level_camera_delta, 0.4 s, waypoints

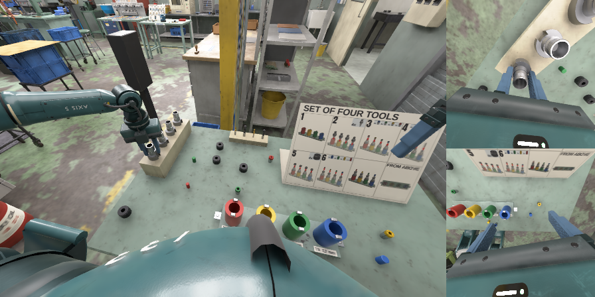R 393 212 205, 0 100 0, 100 0 5, 110. L -263 422 398, 1 100 0, 95 0 30, 32. Base. Head 12 46. Camera 1312, 0 72 70, 100 0 0

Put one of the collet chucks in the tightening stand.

R500500500 L500491500500500500486 E500500
